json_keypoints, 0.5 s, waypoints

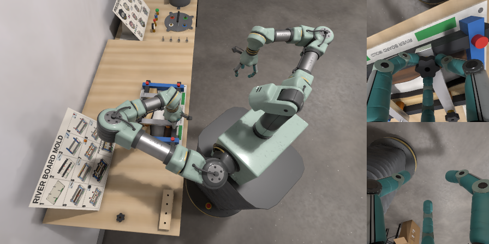R 334 -355 170, 0 1 -100, -29 -96 -1, 64, tips 0 -40 147, 35 20 147, -35 20 146. L 379 120 97, 0 0 -100, -81 59 0, 30, tips 0 22 146, 20 -12 146, -20 -11 147. Base. Camera 6 358 1002, 34 -27 -90, -65 -76 -1
{"right": {"points": [334.0, -355.8, 289.7, 346.1, -314.9, 169.9, 322.0, -395.4, 169.4], "thumb": [0.0, -40.0, 146.9], "index": [34.7, 20.0, 146.8], "middle": [-34.7, 20.0, 146.5]}, "left": {"points": [378.4, 120.1, 217.4, 358.7, 134.9, 97.4, 398.7, 105.7, 97.4], "thumb": [0.0, 22.0, 146.2], "index": [20.2, -11.7, 146.1], "middle": [-20.1, -11.3, 146.5]}, "base": [0.0, 0.0, 0.000]}

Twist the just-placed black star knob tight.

{"right": {"points": [334.2, -355.9, 289.5, 346.3, -315.1, 169.7, 322.2, -395.6, 169.3], "thumb": [0.0, -40.8, 146.4], "index": [35.1, 20.2, 146.5], "middle": [-35.2, 20.4, 146.5]}, "left": {"points": [379.2, 119.4, 217.9, 345.3, 114.2, 97.9, 412.8, 125.7, 97.9], "thumb": [0.0, 32.3, 146.4], "index": [28.5, -16.5, 146.4], "middle": [-28.4, -16.1, 146.7]}, "base": [0.0, 0.1, 0.000]}
